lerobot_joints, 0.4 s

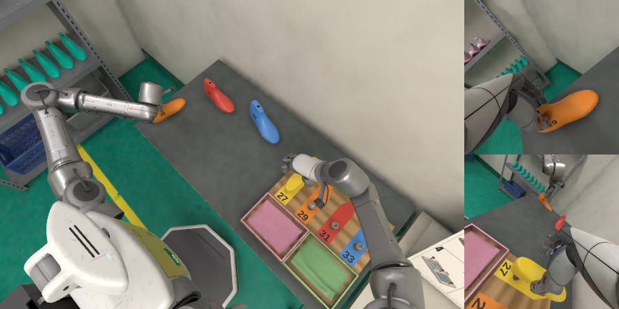R joints 112 71 -125 99 -23 42 100, 583 -186 161, 4 -1 -100, 7 100 -1, 65, tips 12 11 134, 25 91 135, 7 91 135, -11 92 132. L joints 54 90 -64 132 61 -103 136, 508 483 77, -1 0 -100, -18 -98 0, 28, tips 15 -29 134, 25 -73 135, 6 -74 135, -11 -73 131. Torso joints 604. Base. Camera 274 -237 978, 26 31 -91, 65 -76 -7
{"right_j1.pos": 112.0, "right_j2.pos": 70.6, "right_j3.pos": -125.4, "right_j4.pos": 99.3, "right_j5.pos": -23.0, "right_j6.pos": 42.3, "right_j7.pos": 100.4, "right_grip.pos": 62, "right_thumb_x.pos": 12.0, "right_thumb_y.pos": 10.6, "right_thumb_z.pos": 134.0, "right_index_x.pos": 25.0, "right_index_y.pos": 91.3, "right_index_z.pos": 135.4, "right_middle_x.pos": 6.6, "right_middle_y.pos": 91.3, "right_middle_z.pos": 135.0, "right_ring_x.pos": -11.1, "right_ring_y.pos": 91.9, "right_ring_z.pos": 131.7, "left_j1.pos": 54.1, "left_j2.pos": 89.5, "left_j3.pos": -63.9, "left_j4.pos": 131.7, "left_j5.pos": 60.7, "left_j6.pos": -103.1, "left_j7.pos": 135.5, "left_grip.pos": 27, "left_thumb_x.pos": 14.9, "left_thumb_y.pos": -28.5, "left_thumb_z.pos": 134.3, "left_index_x.pos": 24.8, "left_index_y.pos": -72.8, "left_index_z.pos": 135.5, "left_middle_x.pos": 6.3, "left_middle_y.pos": -73.7, "left_middle_z.pos": 135.0, "left_ring_x.pos": -11.3, "left_ring_y.pos": -73.2, "left_ring_z.pos": 131.3, "t1.pos": 604.3, "forward.pos": 0.0, "left.pos": 0.0, "turn_left.pos": 0.0}

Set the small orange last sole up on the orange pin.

{"right_j1.pos": 112.0, "right_j2.pos": 70.6, "right_j3.pos": -125.4, "right_j4.pos": 99.3, "right_j5.pos": -22.9, "right_j6.pos": 42.3, "right_j7.pos": 100.4, "right_grip.pos": 63, "right_thumb_x.pos": 11.8, "right_thumb_y.pos": 10.6, "right_thumb_z.pos": 133.9, "right_index_x.pos": 25.0, "right_index_y.pos": 91.7, "right_index_z.pos": 135.4, "right_middle_x.pos": 6.6, "right_middle_y.pos": 91.6, "right_middle_z.pos": 135.0, "right_ring_x.pos": -11.1, "right_ring_y.pos": 92.1, "right_ring_z.pos": 131.7, "left_j1.pos": 54.1, "left_j2.pos": 89.5, "left_j3.pos": -63.9, "left_j4.pos": 131.7, "left_j5.pos": 60.7, "left_j6.pos": -103.1, "left_j7.pos": 135.5, "left_grip.pos": 19, "left_thumb_x.pos": 15.4, "left_thumb_y.pos": -32.4, "left_thumb_z.pos": 134.4, "left_index_x.pos": 24.8, "left_index_y.pos": -67.7, "left_index_z.pos": 135.5, "left_middle_x.pos": 7.3, "left_middle_y.pos": -71.1, "left_middle_z.pos": 135.2, "left_ring_x.pos": -11.3, "left_ring_y.pos": -64.2, "left_ring_z.pos": 131.4, "t1.pos": 604.3, "forward.pos": 0.2, "left.pos": 0.1, "turn_left.pos": 0.0}
